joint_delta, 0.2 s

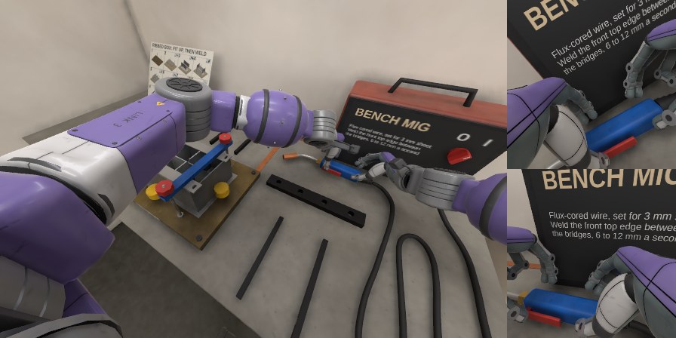R joints 122 32 -121 84 22 -16 129, 671 -44 43, 16 59 -79, 99 -7 14, 42, tips 15 18 124, 23 75 126, 6 76 126, -10 40 66. L joints 115 27 -100 82 45 -48 74, 674 43 45, 13 -13 -98, -99 7 -14, 51, tips 15 -14 124, 23 -80 125, 6 -80 125, -10 -40 66. Torso joints 380. Base. Camera 171 42 439, 60 36 -71, 52 -85 0

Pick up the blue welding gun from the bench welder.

R484503516498484497501501t500500500i500500500m500500500r500500500 L491500499499483503508501t500500500i500500500m500500500r500500500 B500500500
